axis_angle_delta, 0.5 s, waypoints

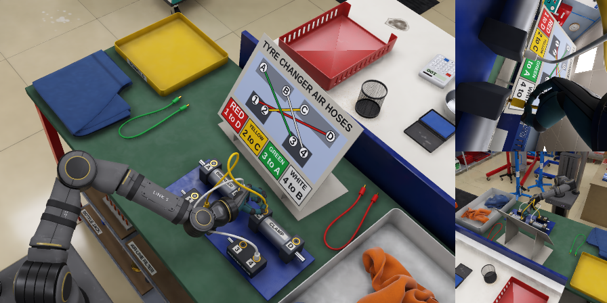R 631 -112 104, 67 -60 -43, 72 65 23, 0, tips 15 30 91, 17 44 93, 5 38 53. Base. Camera 36 -594 1315, 41 45 -80, 77 -63 4

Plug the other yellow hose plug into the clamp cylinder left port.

position: 0.1 0.0 -0.9; rotation: -0.97 -0.18 0.17 1.5; gripper: 0.0; thumb: 0.0 0.8 -0.3; index: 0.0 -0.7 -0.5; middle: 0.0 0.0 0.0
base: 0.0 0.0 0.0
